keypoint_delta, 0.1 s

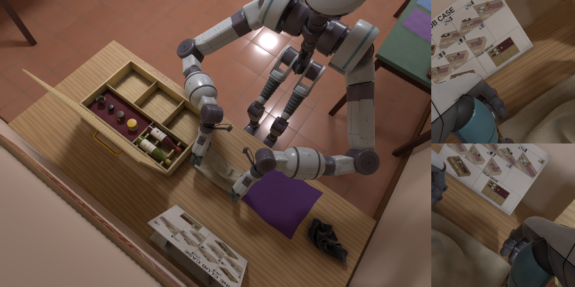R 37 1314 504, 4 100 -2, -51 0 -86, 62, tips 21 17 153, 30 99 155, 6 100 155. L 217 1339 337, 0 100 0, 60 1 80, 41, tips 21 -27 153, 30 -89 155, 6 -89 154. Base. Camera 2197, 7 91 40, 100 -8 0

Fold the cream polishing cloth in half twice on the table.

R488494489502500491506500503t500507500i500495500m500497499 L500500500503500503497500496t500500500i500501500m500500500 B500500500
